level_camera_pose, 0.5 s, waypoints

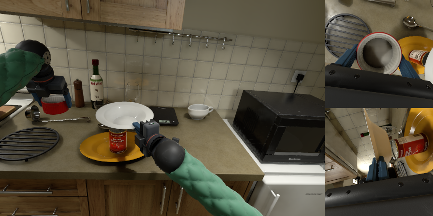R -59 357 572, -55 10 83, 6 100 -8, 3. L -373 321 628, -3 92 39, 100 0 9, 89. Camera 538, 4 43 90, 99 -10 0
R485589393445510583506600492003 L407580407497592539600500509089

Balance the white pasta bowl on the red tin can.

R478590393443508582505600494000 L407580407497592539600500509079
